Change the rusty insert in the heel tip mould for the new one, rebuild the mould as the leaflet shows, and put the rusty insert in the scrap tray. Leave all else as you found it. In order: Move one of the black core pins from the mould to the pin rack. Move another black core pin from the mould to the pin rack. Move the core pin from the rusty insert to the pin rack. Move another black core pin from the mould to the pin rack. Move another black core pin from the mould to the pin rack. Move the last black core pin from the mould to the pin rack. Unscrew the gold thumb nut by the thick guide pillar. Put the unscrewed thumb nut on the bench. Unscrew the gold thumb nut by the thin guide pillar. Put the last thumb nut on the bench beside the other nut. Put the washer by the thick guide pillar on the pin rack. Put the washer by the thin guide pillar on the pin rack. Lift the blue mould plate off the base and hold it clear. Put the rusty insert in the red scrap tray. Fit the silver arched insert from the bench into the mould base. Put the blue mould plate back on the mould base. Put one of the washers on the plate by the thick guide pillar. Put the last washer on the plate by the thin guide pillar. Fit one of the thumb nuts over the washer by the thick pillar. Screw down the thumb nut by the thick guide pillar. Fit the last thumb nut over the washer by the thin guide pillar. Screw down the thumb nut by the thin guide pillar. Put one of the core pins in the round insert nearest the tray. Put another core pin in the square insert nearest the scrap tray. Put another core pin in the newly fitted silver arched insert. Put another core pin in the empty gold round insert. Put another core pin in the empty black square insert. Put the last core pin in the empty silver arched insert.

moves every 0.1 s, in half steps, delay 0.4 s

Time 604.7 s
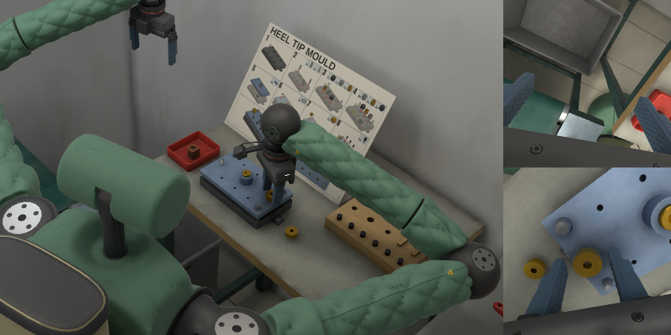C541 R528802568497600500457499590045e628783500 L451772667500600500584500445110e340761624

R499498497500438500500
R499498497500436500500
R499498497502438501500
R502496496502438501500
R502496496502438501500
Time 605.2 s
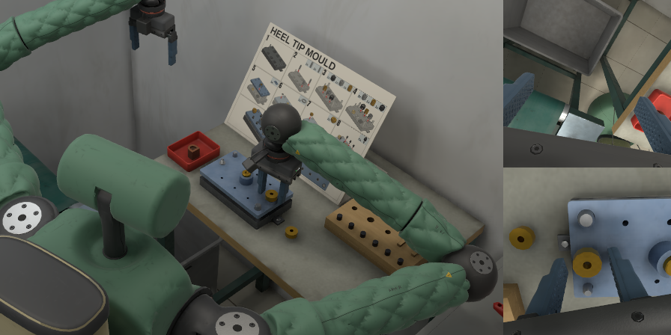C541 R528802568498600498412499547045e627787501 L451772667500600500584500445110e340761624

R501498498500438500500
R499498497500438500500
R499498497502438501500
R502498496502436501500
R502498496500438500500
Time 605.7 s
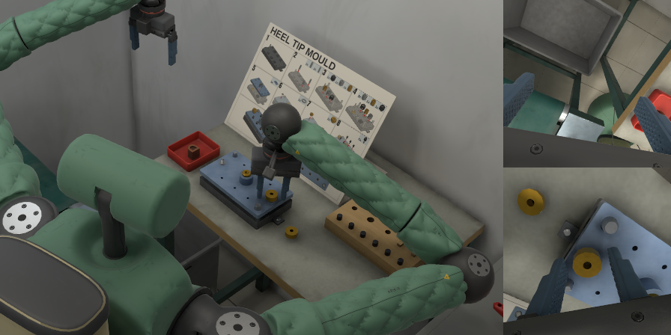C541 R529802568498600498400498496045e626789501 L451772667500600500584500445110e340761624

R499496497500438500500
R499496497502438501500
R501498498502438501500
R502498496500438500500
R499498497500438500500
